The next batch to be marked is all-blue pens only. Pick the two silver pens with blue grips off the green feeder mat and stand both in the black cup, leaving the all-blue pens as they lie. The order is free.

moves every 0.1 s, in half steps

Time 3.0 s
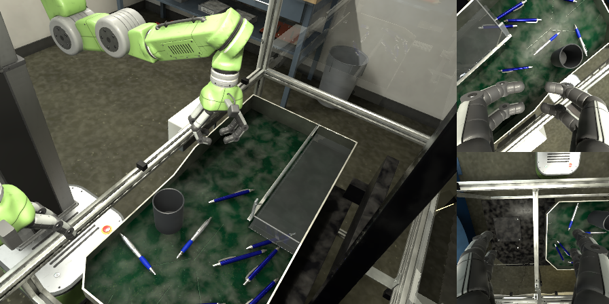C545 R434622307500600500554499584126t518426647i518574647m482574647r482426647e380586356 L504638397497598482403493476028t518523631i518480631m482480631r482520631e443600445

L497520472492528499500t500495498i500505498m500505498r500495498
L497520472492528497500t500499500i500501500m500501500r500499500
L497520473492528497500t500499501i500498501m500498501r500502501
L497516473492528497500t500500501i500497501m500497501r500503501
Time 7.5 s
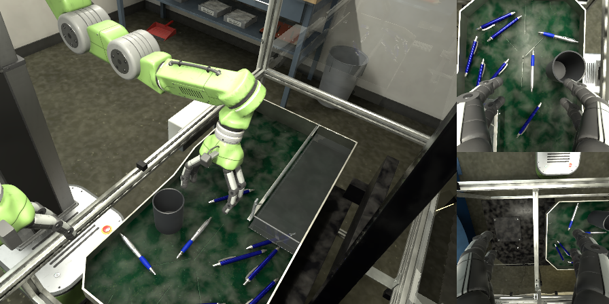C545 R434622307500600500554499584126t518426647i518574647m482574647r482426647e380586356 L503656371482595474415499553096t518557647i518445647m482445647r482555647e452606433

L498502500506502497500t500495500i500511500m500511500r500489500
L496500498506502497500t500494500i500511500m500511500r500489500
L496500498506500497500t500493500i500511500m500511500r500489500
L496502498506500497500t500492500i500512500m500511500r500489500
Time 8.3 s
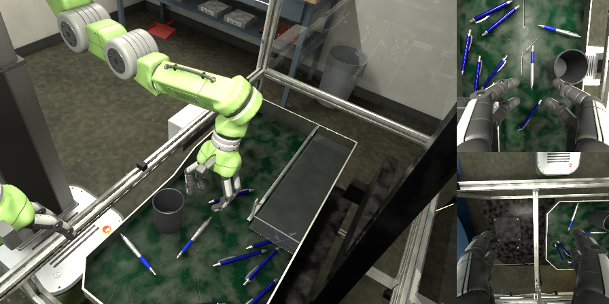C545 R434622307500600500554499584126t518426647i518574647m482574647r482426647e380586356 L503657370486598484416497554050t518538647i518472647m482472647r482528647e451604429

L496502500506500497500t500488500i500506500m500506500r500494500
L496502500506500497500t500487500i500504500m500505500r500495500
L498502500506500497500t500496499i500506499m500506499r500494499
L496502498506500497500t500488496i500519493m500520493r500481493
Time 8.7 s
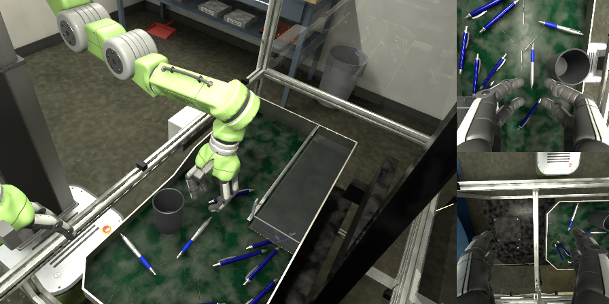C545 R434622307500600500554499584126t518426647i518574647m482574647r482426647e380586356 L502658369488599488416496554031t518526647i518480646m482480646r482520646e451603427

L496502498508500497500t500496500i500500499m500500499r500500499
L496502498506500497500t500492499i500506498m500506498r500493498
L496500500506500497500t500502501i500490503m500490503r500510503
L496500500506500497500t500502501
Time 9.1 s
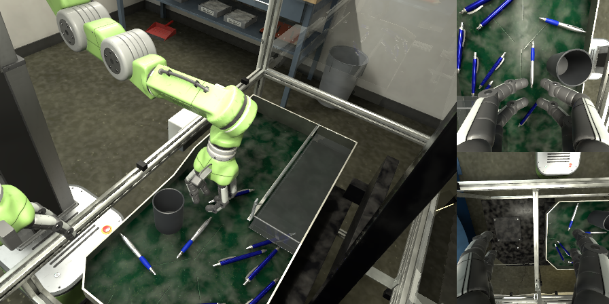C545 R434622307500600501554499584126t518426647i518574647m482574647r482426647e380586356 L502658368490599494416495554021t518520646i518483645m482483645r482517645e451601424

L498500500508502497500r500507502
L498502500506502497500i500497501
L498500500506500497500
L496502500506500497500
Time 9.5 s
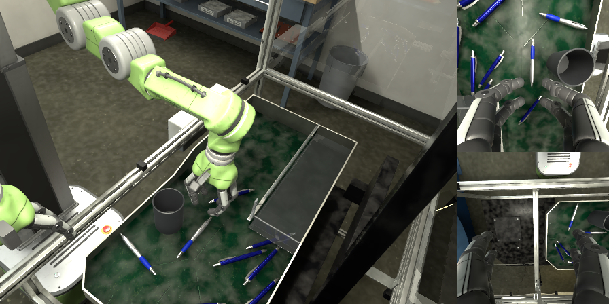C545 R434622307500600500554499584126t518426647i518574647m482574647r482426647e380586356 L502659368492600499416493554028t518522647i518478647m482478646r482521646e451600422

L496500500506500497500
L496502500506500497500
L496500500
L496498500502500498500
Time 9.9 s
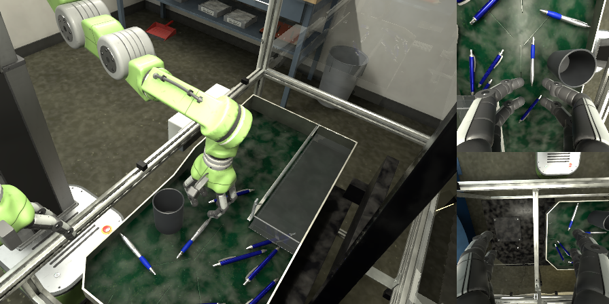C545 R434622307500600501554499584126t518426647i518574647m482574647r482426647e380586356 L502660367493600503416493554028t518522647i518478647m482478646r482521646e451598420

L498498502502500498500
hold
hold
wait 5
L497504506
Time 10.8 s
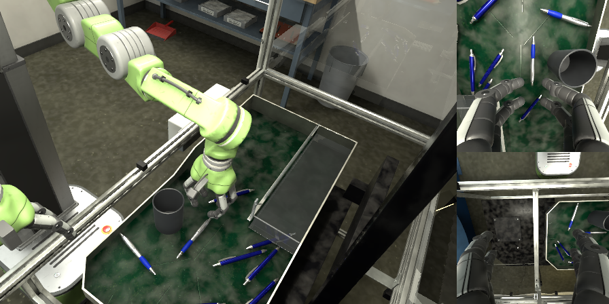C545 R434622307500600501554499584126t518426647i518574647m482574647r482426647e380586356 L502660367494600504416493554028t518522647i518478647m482478646r482521646e450598419

L497510508
L499518510
L501524510
L501530510
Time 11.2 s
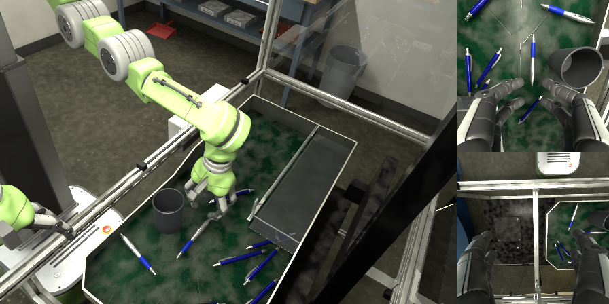C545 R434622307500600501554499584126t518426647i518574647m482574647r482426647e380586356 L502663368494600504416493554028t518522647i518478647m482478646r482521646e450600420

L501532510
L501530510
L499530510
L499530508
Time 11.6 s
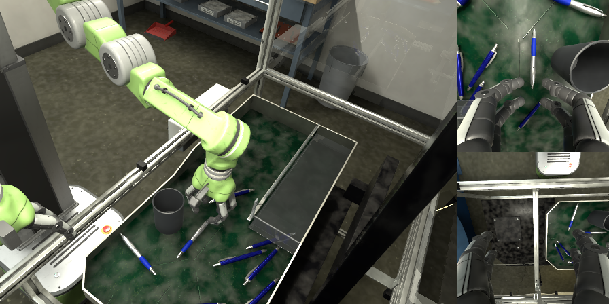C545 R434622307500600501554499584126t518426647i518574647m482574647r482426647e380586356 L503670369494600504416493553028t518522647i518478647m482478646r482521646e451603421

L501530508
L501520508
L499512506
L498506504
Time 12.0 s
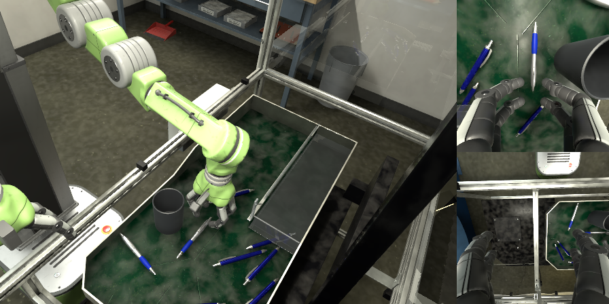C545 R434622307500600501554499584126t518426647i518574647m482574647r482426647e380586356 L504675370494600504416493554028t518522647i518478647m482478646r482521646e451604421

L498500504
hold
hold
hold
L496502504
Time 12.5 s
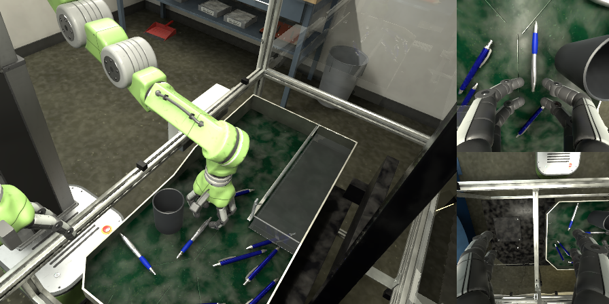C545 R434622307500600501554499584126t518426647i518574647m482574647r482426647e380586356 L504675370494600504416493554028t518522647i518478647m482478646r482521646e451604421

L496508504
L496510504
L498508504
L495508506
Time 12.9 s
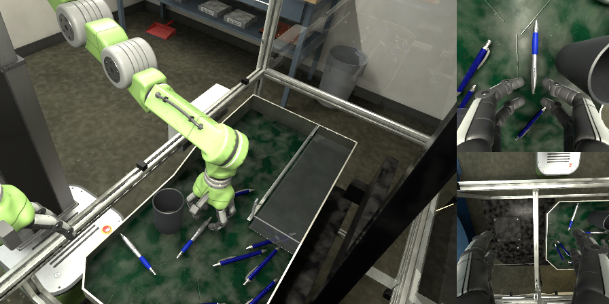C545 R434622307500600501554499584126t518426647i518574647m482574647r482426647e380586356 L504678370494600504416493554028t518522647i518478647m482478646r482521646e451605421

L497510506
L497510506
L497508506
L497508506
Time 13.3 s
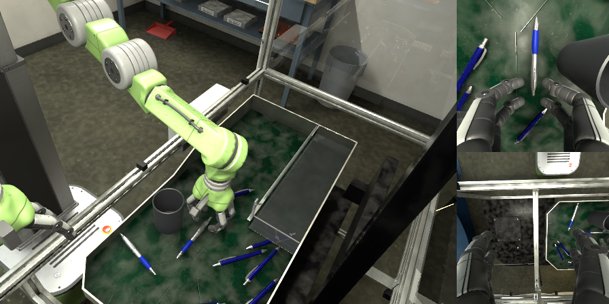C545 R434622307500600501554499584126t518426647i518574647m482574647r482426647e380586356 L504680371494600504416493553028t518522647i518478647m482478646r482521646e451605421

L498510504
L498510504
L496510504
L496510504
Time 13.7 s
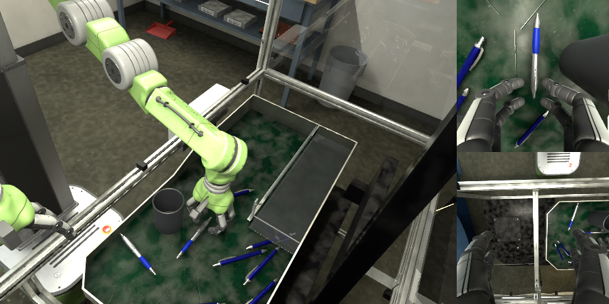C545 R434622307500600501554499584126t518426647i518574647m482574647r482426647e380586356 L504683371494600504416493554028t518522647i518478647m482478646r482521646e452605421

L496510504
L496508504
L496506504
L498504504
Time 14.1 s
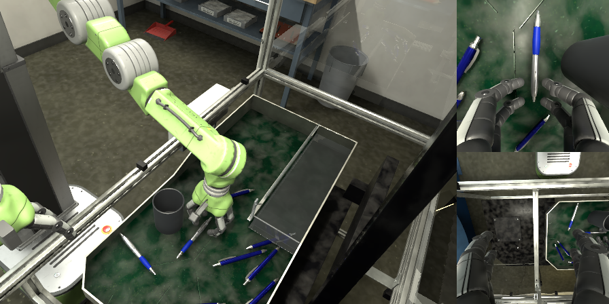C545 R434622307500600501554499584126t518426647i518574647m482574647r482426647e380586356 L504685370494600504416493554028t518522647i518478647m482478646r482521646e452605420

hold
L497500506
L495500506
L495500506
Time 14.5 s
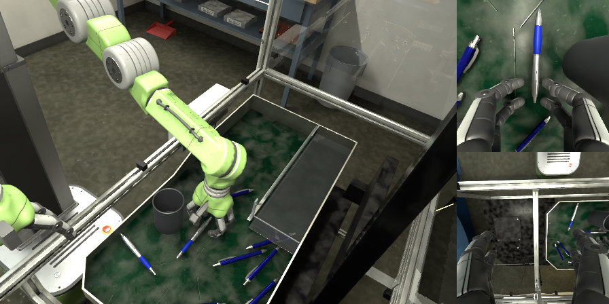C545 R434622307500600501554499584126t518426647i518574647m482574647r482426647e380586356 L504686370494600504416493553028t518522647i518478647m482478646r482521646e453604420

L496500504
L496502504
Le504482496
L495498506e502498500
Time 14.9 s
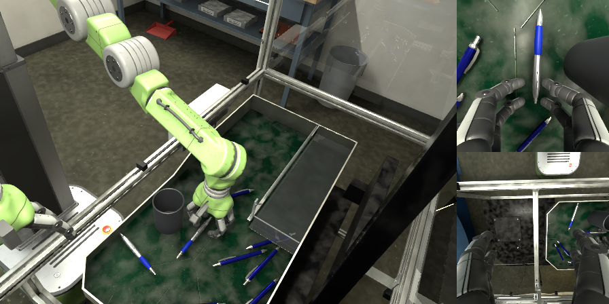C545 R434622307500600500554499584126t518426647i518574647m482574647r482426647e380586356 L504686370494600504416493554028t518522647i518479646m482479646r482521646e453602419

Lm500499501e500504500
hold
hold
hold
hold
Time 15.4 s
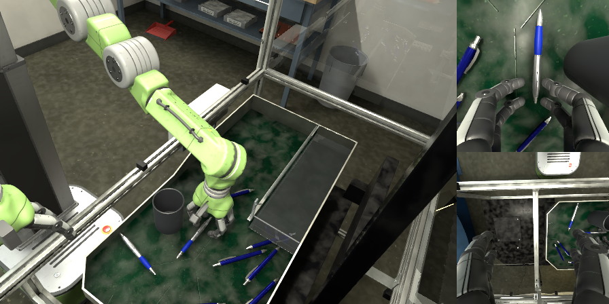C545 R434622307500600501554499584126t518426647i518574647m482574647r482426647e380586356 L504686370494600504416493554028t518522647i518478646m482479646r482521646e453603419

L493498505t500498500i500501500m500501500r500499500
Lt500495500i500504500m500505500r500495500
Lt500495500i500505500
Lt500495500m500505500r500495500
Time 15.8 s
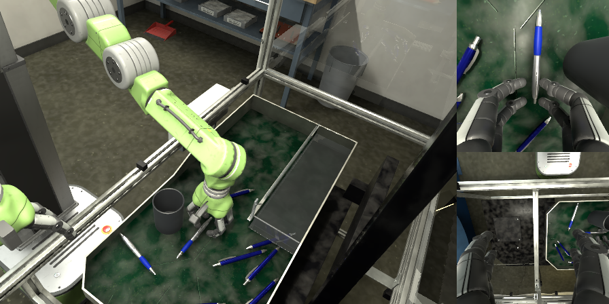C545 R434622307500600501554499584126t518426647i518574647m482574647r482426647e380586356 L504686370494600504416493554020t518518647i518482646m482483646r482518646e453604419

Lt500495500i500505500m500505500r500495500
Lt500495500i500505500m500505500r500495500
Lt500495500i500505500m500505500r500495500
Lt500495500i500505500m500505500r500495500
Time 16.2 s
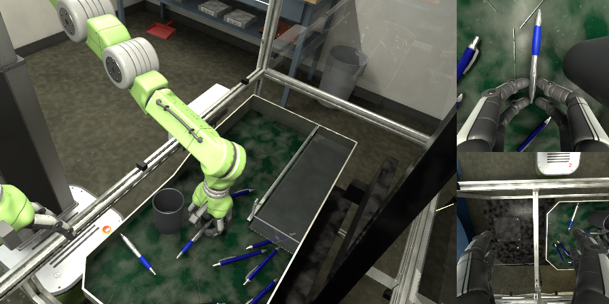C545 R434622307500600501554499584126t518426647i518574647m482574647r482426647e380586356 L504686370494600504416493554010t518512647i518486647m482488647r482512647e453604420

Lt500500499i500501500m500505500r500495500
Lt500500499m500505500r500495500
Li500500499m500505500r500495500
Lt500497499i500503499m500503499r500498499
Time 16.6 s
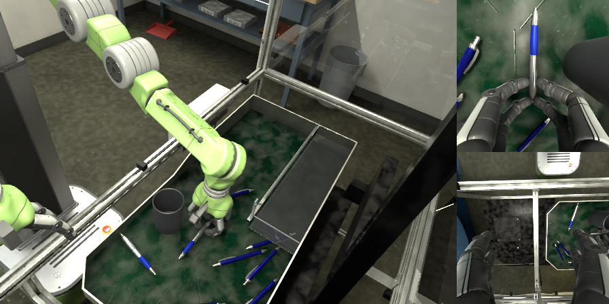C545 R434622307500600501554499584126t518426647i518574647m482574647r482426647e380586356 L504686370494600504416493554011t518513647i518486647m482491647r482509647e453604420

Lt500494498i500509497m500507496r500493496
Lt500493498i500510497m500508496r500492496
Lr500494497
Lm500503499r500497499
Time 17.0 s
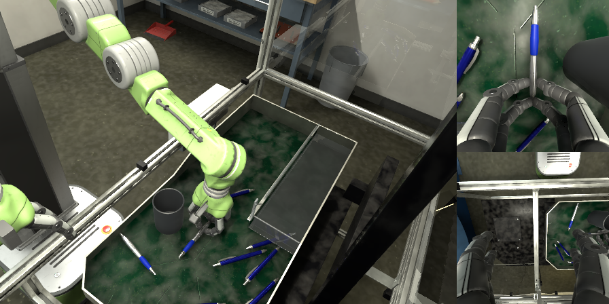C545 R434622307500600500554499584126t518426647i518574647m482574647r482426647e380586356 L504686370494600504416493554007t518512647i518488647m482495645r482505645e453604419

L493498507t500494497
hold
hold
L493498505
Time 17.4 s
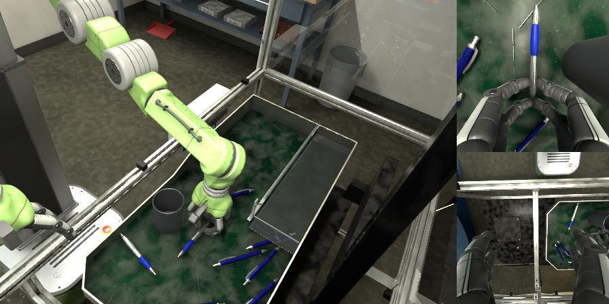C545 R434622307500600501554499584126t518426647i518574647m482574647r482426647e380586356 L503686370494600504416493554007t518511646i518488647m482495645r482505645e452605420

hold
hold
hold
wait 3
L496494504i500509496r500499500
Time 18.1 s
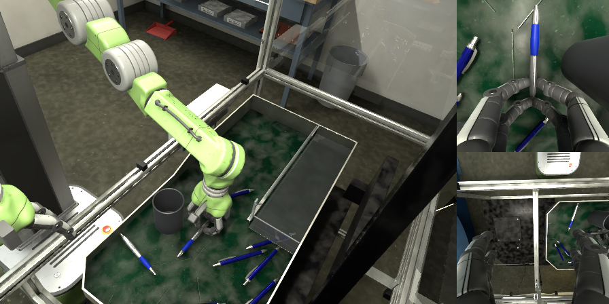C545 R434622307500600501554499584126t518426647i518574647m482574647r482426647e380586356 L503686371494600504416493554007t518511646i518488647m482495645r482505645e452606420

L496490504
L498484504m500505498r500496498
L498480504
L498476502
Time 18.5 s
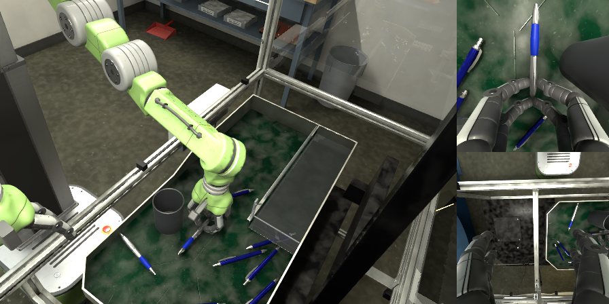C545 R434622307500600501554499584126t518426647i518574647m482574647r482426647e380586356 L503683370494600504416493554007t518512646i518489646m482495645r482505645e451606421

L498476502t500493497i500510496m500506497r500494497
L500472502
L500470504
L500464504
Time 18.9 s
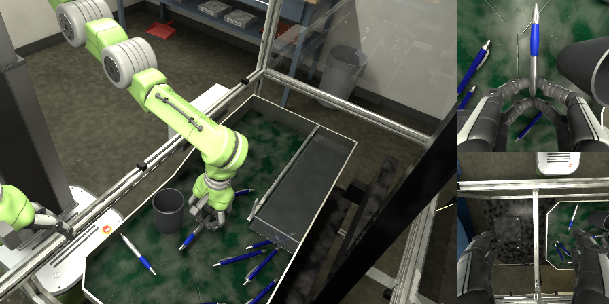C545 R434622307500600501554499584126t518426647i518574647m482574647r482426647e380586356 L504677370494600504416493554007t518512646i518489646m482495645r482505645e451604421

L500460504
L498458504
L498456504
L497456506
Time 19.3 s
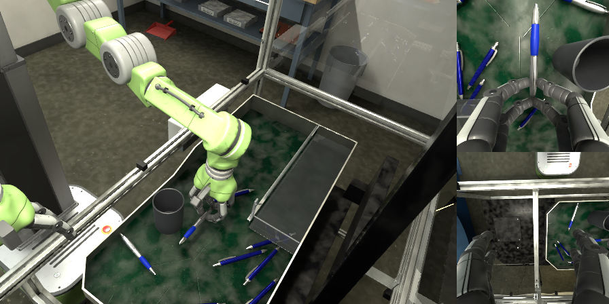C545 R434622307500600501554499584126t518426647i518574647m482574647r482426647e380586356 L504669370494600504416493554007t518512646i518489646m482495645r482505645e451602421

L497458508
L497460506
L498464504
L498470504
